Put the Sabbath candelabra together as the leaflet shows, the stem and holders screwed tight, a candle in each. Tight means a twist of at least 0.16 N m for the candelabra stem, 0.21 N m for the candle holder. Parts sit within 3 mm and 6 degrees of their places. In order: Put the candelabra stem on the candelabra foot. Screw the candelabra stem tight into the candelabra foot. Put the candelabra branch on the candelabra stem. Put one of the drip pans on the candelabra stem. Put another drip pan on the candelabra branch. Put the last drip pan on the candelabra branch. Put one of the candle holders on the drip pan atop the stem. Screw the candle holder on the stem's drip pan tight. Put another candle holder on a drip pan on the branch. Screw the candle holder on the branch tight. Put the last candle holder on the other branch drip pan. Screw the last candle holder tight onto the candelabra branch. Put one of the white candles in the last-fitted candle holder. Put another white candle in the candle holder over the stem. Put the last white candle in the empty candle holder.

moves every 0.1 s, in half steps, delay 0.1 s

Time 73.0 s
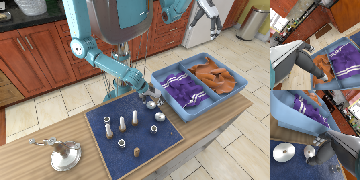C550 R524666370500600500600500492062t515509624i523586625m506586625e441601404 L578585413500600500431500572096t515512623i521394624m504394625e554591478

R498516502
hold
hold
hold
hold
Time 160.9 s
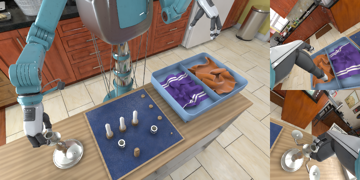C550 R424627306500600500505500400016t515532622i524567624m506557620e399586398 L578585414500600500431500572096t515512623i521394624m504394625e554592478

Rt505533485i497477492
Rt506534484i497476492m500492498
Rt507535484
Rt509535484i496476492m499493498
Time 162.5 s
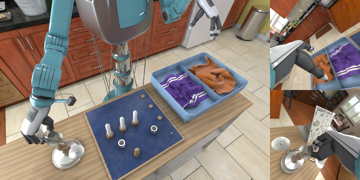C550 R423626305500600500438500422012t510534623i524560625m506561625e415592394 L578585414500600500431500572096t515512623i521394624m504394625e554592478

R500502500t508496502
Rt508497501
Rt509498501
hold
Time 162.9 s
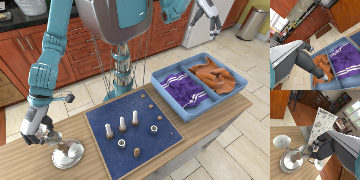C550 R422627306500600501449500414017t512530625i524562625m507562625e413592395 L578585414500600500431500572096t515512623i521394624m504394625e554592478

Rt509500500
hold
Rt508498500i500502500m500502500
R504500498t507493500i500506500m500506500
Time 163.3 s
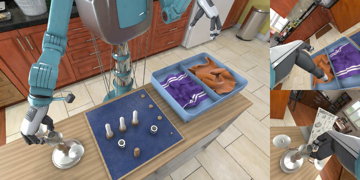C550 R422627306500600501449500414017t515531625i524562625m507563625e413592395 L578585414500600500431500572096t515512623i521394624m504394625e554592478

R502500500t507496500i500503500m500502500
R500500500t507491499i500507500m500506500
R500500500t506495500i500502500m500502500
Rt506489499i500507500m500507500
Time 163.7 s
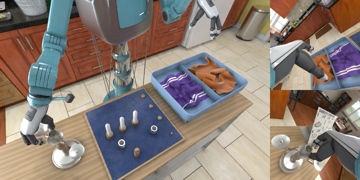C550 R422627306500600501449500414028t517525624i524568625m507568625e412592395 L578585413500600500431500572096t515512623i521394624m504394625e554592478

Rt504486499i500511500m500511500
Rt501489499i500510500
Rt497495500
Rt494502501
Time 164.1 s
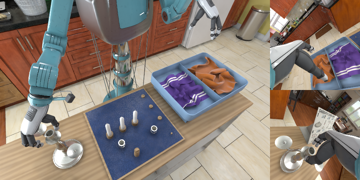C550 R422627306500600500448500414054t521509623i524578625m507578625e413592395 L578585413500600500431500572096t515512623i521394624m504394625e554592478

Rt495505501
hold
Rt498503500
hold
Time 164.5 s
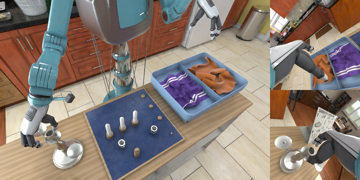C550 R422627306500600500448500415052t516513624i524579625m507580625e413592395 L578585413500600500431500572096t515512623i521394624m504394625e554592478

hold
R506500504
R512500505t500503500i500497500m500498500
R514500507t500505500
R512500505t501518498i499491499m500492499
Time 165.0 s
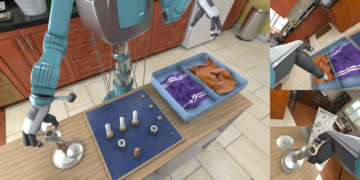C550 R424627306500600500448500415048t515515624i524578625m507579625e413593396 L578585413500600500431500572096t515512623i521394624m504394625e554592478

R506500504t500502500i500498500m500499500
R502500502t500497500i500501500m500500501
Rt500491501m500502501
Rt500496500
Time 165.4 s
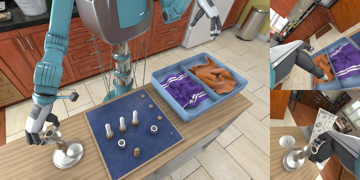C550 R425627307500600500448500415041t515520624i524575625m507576625e414593396 L578585413500600500431500572096t515512623i521394624m504394625e554592478

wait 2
R502500500t500506500i500495500m500494500
R502500502t500512500i500489500m500488500
Rt500512500i500488500m500487500
Rt500511500i500488500m500488500
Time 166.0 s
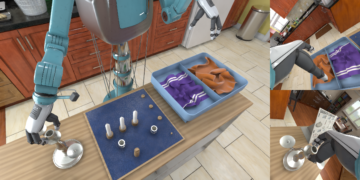C550 R425627307500600500448500415039t515520624i524574625m507574626e414593396 L578585413500600500431500572096t515512623i521394624m504394625e554592478

R500502500498508500500t500506500i500499500m500499499
R500504502498516500500t501513496i499494498m499493496
R500506502500518500500t503528488i498487494m499486492
R500506500502518500500t506538481i497480492m499479490
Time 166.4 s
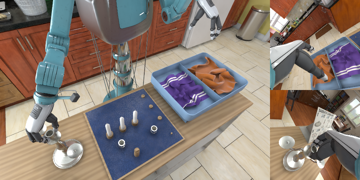C550 R425627307500600499443500418022t514529625i524566626m507566626e415594396 L578585413500600500431500572096t515512623i521394624m504394625e554592478

R500504500502520500500m499480491
R500502500500520500500t507537482i496480493m498479491
R500502500500520500500t508537482
R498502500500520502500t510537482m498478490
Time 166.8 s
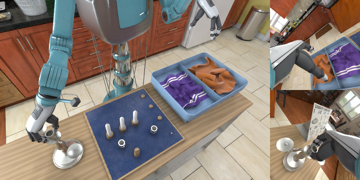C550 R425627307500600500433500426019t512530623i524564625m507565625e419594394 L578585413500600500431500572096t515512623i521394624m504394625e554592478

R498504502500520502500
R498504502500520500500
R498504502502518500500
R498502502502516500500t513537481
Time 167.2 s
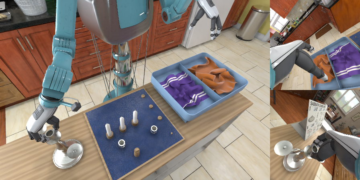C550 R426627307500600499423499436019t510530623i524564625m505565625e423594392 L578585413500600500431500572096t515512623i521394624m504394625e554592478

R498502500502516500500
R498502500500516500500
R498502500500516500500
R498502500500516500500t514537482i496480492m501480491
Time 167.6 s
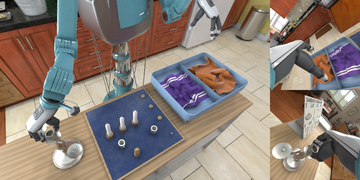C550 R426627307500600500417500444018t510531623i524564625m504564625e426594391 L578585413500600500431500572096t515512623i521394624m504394625e554592478

R500502500500516500500
R500502500500516500500
R502502500500516500500
R502502500500516500500t515538481i497479492
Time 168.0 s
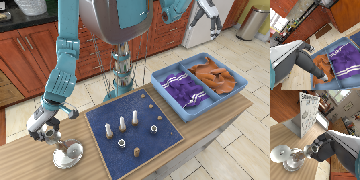C550 R425627307500600499412499453019t510530623i524564625m506564625e429594389 L578585413500600500431500572096t515512623i521394624m504394625e554592478

R500502500502516498500e507494488
R500502500502516498500
R500502500500516500500
R500502500500516500500t516538481m498479490
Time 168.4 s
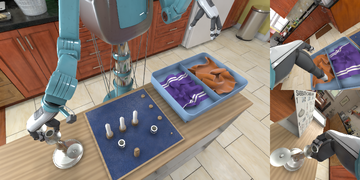C550 R425627307500600500408500462018t511530623i525563625m507564625e431593387 L578585413500600500431500572096t515512623i521394624m504394625e554592478

hold
hold
Rt516537482m498480490
Rt508519494i497491497m499490496
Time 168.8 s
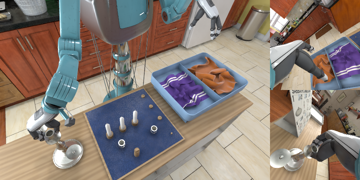C550 R425627307500600500405500469018t512530623i526563625m507564625e432592385 L578585413500600500431500572096t515512623i521394624m504394625e554592478

R500500500t499500500i500500501m500500501
Rt499499500i500501500m500501500
Rt500499500i500502500m500501500
Rt500499499i500502499m500502499
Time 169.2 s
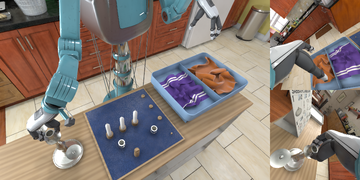C550 R425627307500600500405500469021t511529624i526564626m507565626e432592385 L578585413500600500431500572096t515512623i521394624m504394625e554592478

Rt500498500i500503500m500503500
Rt502491500i500509500m500509499
Rt503490501i498512500m499509500
Rt503493501i498507500m499506500
